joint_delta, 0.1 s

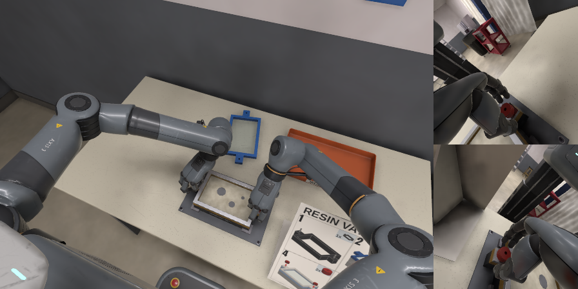R joints 71 57 -94 81 -60 87 43, 440 -176 942, 0 0 -100, -98 22 0, 46, tips 17 15 123, 26 78 125, 6 78 125, -13 40 66. L joints 77 35 -87 93 111 -98 -131, 446 66 942, 0 0 -100, 92 -39 0, 46, tips 17 -16 123, 26 -77 124, 6 -78 124, -13 -40 67. Torso joints 748. Base. Camera 156 -164 1699, 50 24 -83, 39 -92 -3

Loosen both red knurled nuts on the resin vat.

R502496499498496505491480t500511500i499489500m500489500r500500500 L498501503498504503509482t500489500i499511500m500510500r500500500
